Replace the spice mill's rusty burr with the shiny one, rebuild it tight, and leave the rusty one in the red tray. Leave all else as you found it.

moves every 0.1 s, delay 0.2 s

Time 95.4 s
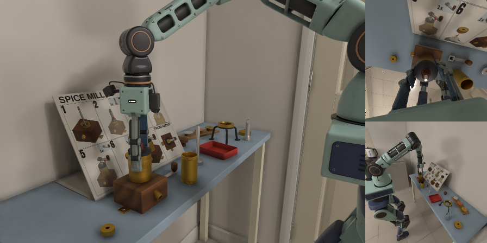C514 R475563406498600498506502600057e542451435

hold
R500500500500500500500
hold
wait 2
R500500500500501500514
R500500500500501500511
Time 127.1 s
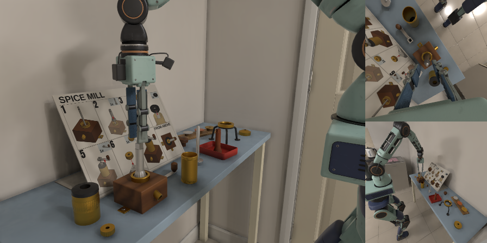C514 R470544403500600502556502417042e545431413

R480503485500463500511
R477511482500456499500
R476515481500452500513
R475519481500450501500
R475521482500450501509
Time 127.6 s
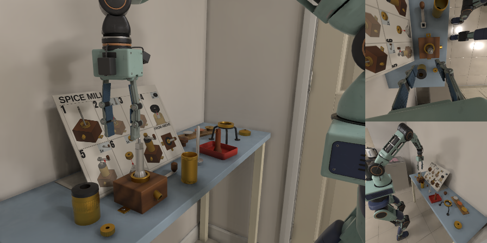C514 R463543396499600502596501471061e540437416

R476521482500450500500
R478521482500451500500
R480521484500454501500
R483521487500458501500e484529500
R489517492500469501500
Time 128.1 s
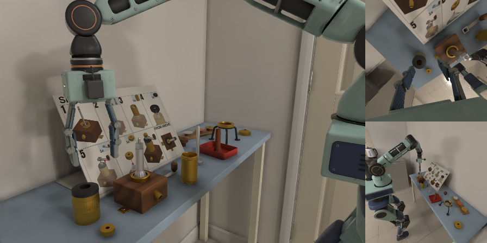C514 R451555387499600500579501562074e526454417

R494513495499480501500
R498507498499490501500
R499502500
hold
hold
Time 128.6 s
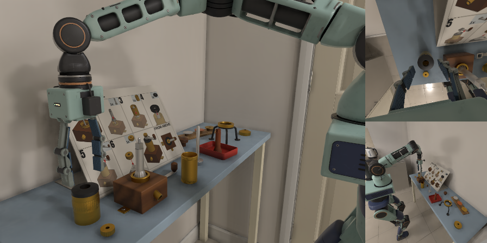C514 R447562385498600499546502589074e521464417

R500507498
R500516498
R500523498
R500526500
R500524500
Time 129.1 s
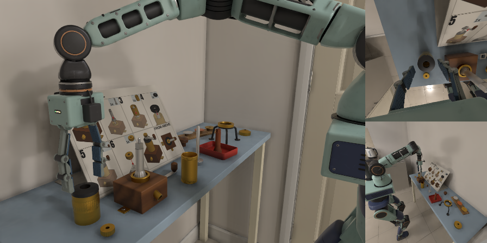C514 R447566385498600499546502589074e520466417

R499521500
R500516500
R501510500
R500504500
hold
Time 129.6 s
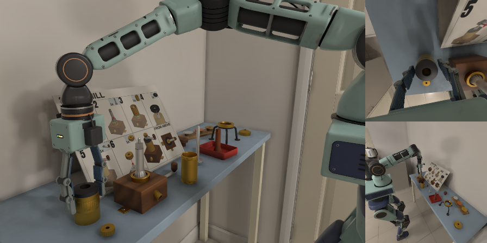C514 R447578385498600499546502589074e518472416

R500500500
R500500500500500500474
R500500500
hold
hold
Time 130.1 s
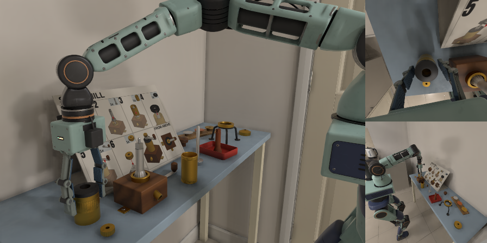C514 R447578385498600499546502589070e517473416

hold
hold
hold
hold
R501492500
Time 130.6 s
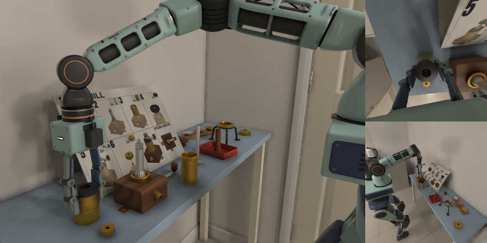C514 R447579385498600499546502589057e517473416

R501482500500498500500
R501469501500494500500
R503460502500491500500
R507455505500489500500e514477508
R512451508500488500500e517475511
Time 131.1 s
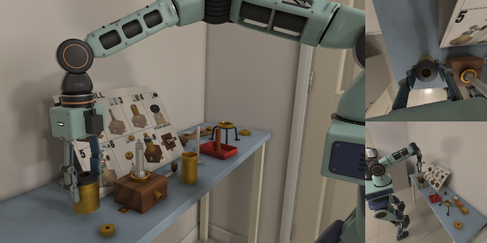C514 R447569385498600499541502591057e519468417

R517452512500487499500e521474513
R520456514500487499500e523474514
R524461518500487499500
R528464521500487499500
R532469523500487500500
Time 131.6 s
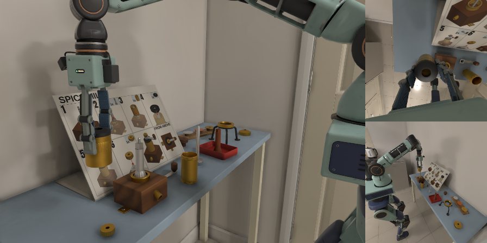C514 R456544391498600499518502598057e530454423

R533475523500488499500
R529485521500490499500
R522496517500492499500
R513509510500495499500
R505521505500497499500
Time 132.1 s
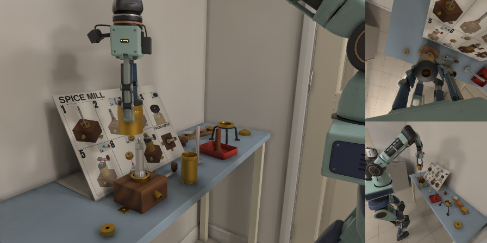C514 R472531404498600499496501600057e548441432

R501529502e493515508
R501532501
R500531500
R500529499
R500521499
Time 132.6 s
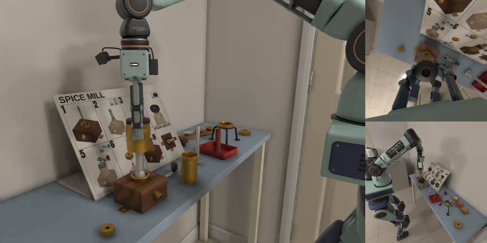C514 R474545406499600498492502600057e548446436

R500513500
R501506500
hold
hold
hold
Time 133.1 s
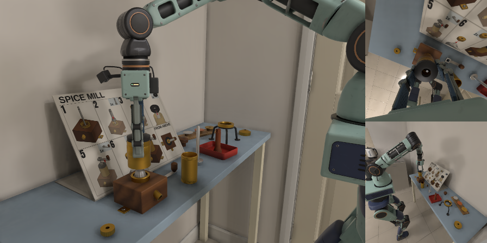C514 R474554406499600498492502600057e545450437

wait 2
R499499501
R499500502
R500502502
R501504501
R501505501
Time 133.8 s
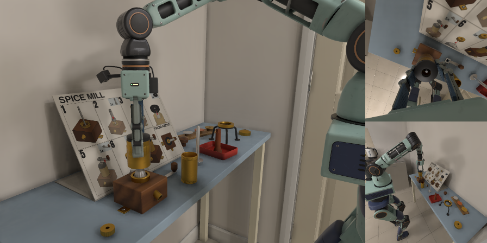C514 R474554406499600498492502600057e545450437

R500504500
R500504500
R500504500
R501504499
R501504499
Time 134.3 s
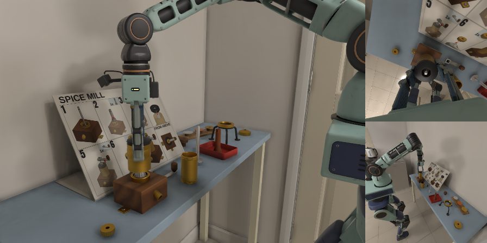C514 R474556407499600498492501600057e545451438

R500504500
R500504500
R500504500
R500504500
R499504500
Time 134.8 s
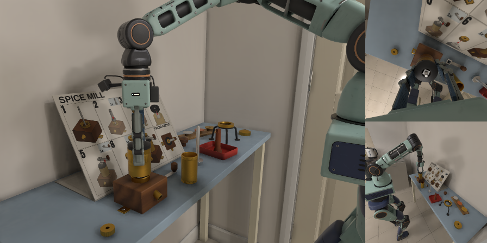C514 R474559406499600498492502600057e544452438

R499504500
R500504501
R501504501
hold
hold
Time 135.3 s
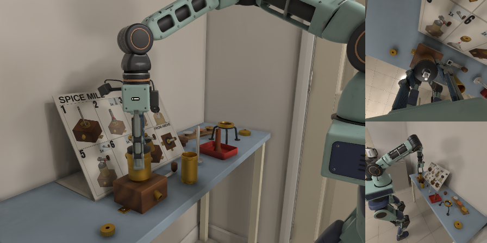C514 R474562406499600498492502600057e543454438

R499500501500513500500
R499499501500528500500
R499499500500541500500e499491491
R499499500500550500500
R499499501500553500500
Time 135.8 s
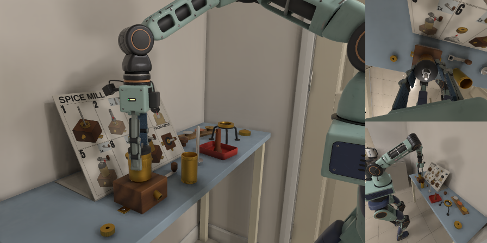C514 R475562406499600499520502598057e543452437

R499499501500553500500
R499499501501553500500
R499499501501554500500
R499499501501553500500e497489485
R500499501501552500500
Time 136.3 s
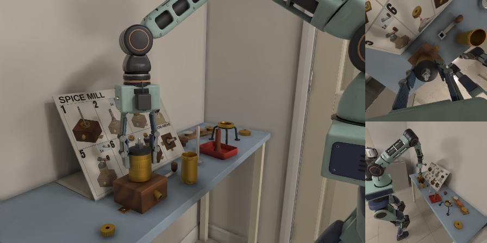C514 R474562403498600500594502535057e541445429

R500499501501553500500
R500499501501554500500
R500499501501553500500
R500499501500553500500
R500499501500553500500
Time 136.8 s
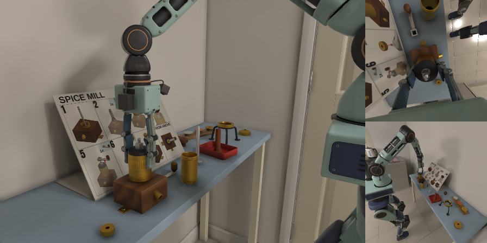C514 R472562402499600502579502439057e540440420

R500499501500553499500
R500499501500552499500
R501499501500552500500e497496485
R501499501500553500500
R501499501500553500500
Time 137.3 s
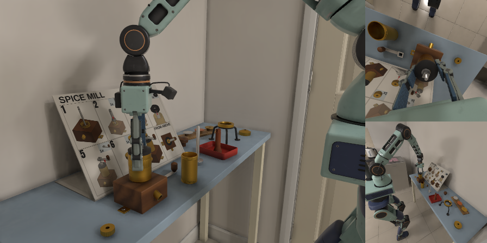C514 R470562404501600501490501401057e538436409

R501499501500553500500
R501499501500553500500
R500499501500553500500
R500499501500553500500
R500499500501552500500
